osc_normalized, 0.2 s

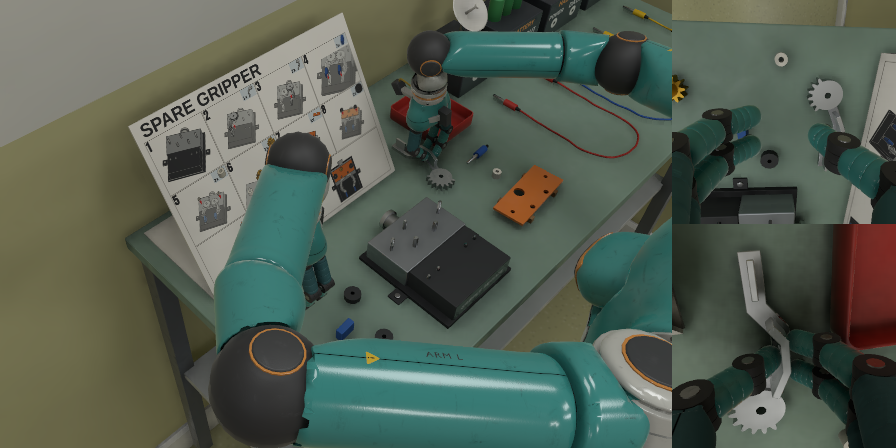R 583 -182 27, -1 -16 -99, -1 -99 16, 3, tips 0 -10 146, 12 10 148, -12 9 148. L 472 257 137, 6 0 -100, 100 -2 6, 32, tips 0 25 145, 12 -23 147, -12 -23 147. Base. Camera 43 638 915, 45 -48 -75, -71 -71 3

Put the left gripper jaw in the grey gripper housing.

[0.000, 0.000, 0.000, 0.000, 0.000, 0.000, 1.00, 0.000, 0.110, -0.062, 0.000, -0.077, -0.036, 0.000, -0.083, -0.044, 0.000, 0.000, 0.000, 0.000, 0.000, 0.000, 0.49, 0.000, 0.000, 0.000, 0.000, 0.000, 0.000, 0.000, 0.000, 0.000, 0.000, 0.000, 0.000]
